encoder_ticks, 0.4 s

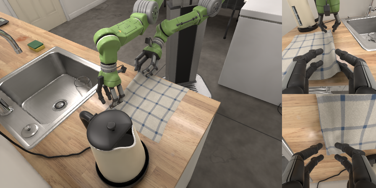R joints 36 41 18 42 148 103 69, 613 -580 945, 23 -17 -96, 72 69 5, 30, tips 18 -23 147, 18 23 146, -18 23 147, -18 -23 147. L joints -65 22 19 51 131 39 -66, 462 -421 950, 67 -62 -41, -72 -68 -14, 30, tips 18 23 146, 18 -23 147, -18 -23 146, -18 23 146. Torso joints 755. Camera 1114 -477 1511, -67 4 -74, 15 98 -9
2452,2519,2255,2528,3729,3217,2835,30,18,-23,147,18,23,146,-18,23,147,-18,-23,147,1305,2301,2260,2627,3539,2497,1301,30,18,23,146,18,-23,147,-18,-23,146,-18,23,146,755

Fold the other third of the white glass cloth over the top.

2430,2544,2279,2515,3695,3280,2815,42,18,-31,147,18,32,146,-18,32,147,-18,-32,147,1329,2250,2333,2678,3604,2561,1209,42,18,32,146,18,-32,147,-18,-31,146,-18,32,146,755
